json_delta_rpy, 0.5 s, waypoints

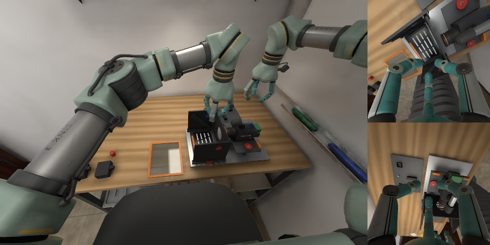R 570 -373 990, 0 0 -100, -94 34 0, 40, tips 0 -28 147, 24 14 147, -24 14 147. L 468 -164 992, 0 0 -100, 0 -100 0, 29, tips 0 23 146, 19 -11 146, -19 -11 146. Base. Head -6 46. Camera 107 -11 1338, 69 -7 -72, -10 -100 0

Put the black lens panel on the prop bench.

{"right": {"position": {"x": 0.2, "y": 0.5, "z": 0.0}, "index": {"index_x": 0.3, "index_y": 0.2, "index_z": 0.1}, "middle": {"middle_x": -0.3, "middle_y": 0.1, "middle_z": 0.1}}, "left": {"position": {"x": 1.9, "y": -40.2, "z": -26.2}, "rotation": {"roll": 0.2, "pitch": 0.0, "yaw": 0.0}, "thumb": {"thumb_x": 0.0, "thumb_y": -0.1, "thumb_z": 0.0}, "index": {"index_x": 0.5, "index_y": -0.5, "index_z": 0.1}, "middle": {"middle_x": -0.3, "middle_y": -0.1, "middle_z": 0.1}}, "base": {"forward": 0.0, "left": -0.1, "turn_left": 0.0}}
